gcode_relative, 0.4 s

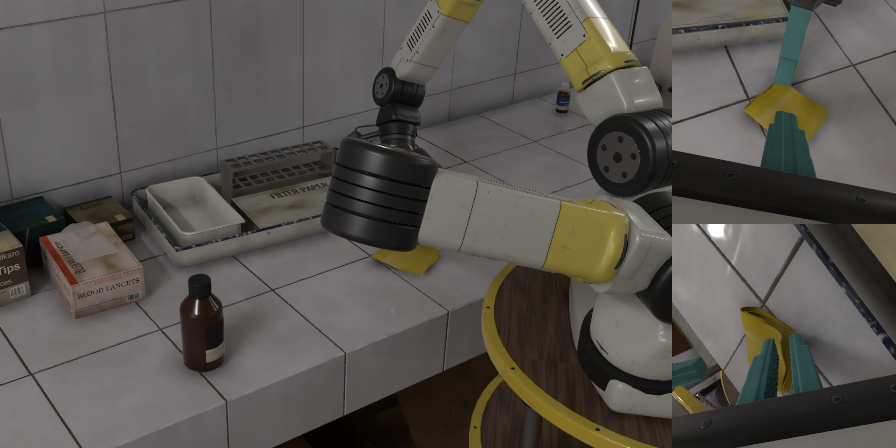R 452 -279 26, -9 63 -77, 11 -76 -64, 15. L 427 -179 78, 12 -69 -71, -98 -17 0, 0. Camera 313 1186 841, 14 -87 -48, -98 -17 2

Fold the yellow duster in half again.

T1 G91 G1 X1.5 Y-12.3 Z5.8 A0.0 B0.1 C-0.1 S14.6
T2 G91 G1 X0.0 Y0.0 Z0.0 A0.0 B0.0 C0.0 S0.3
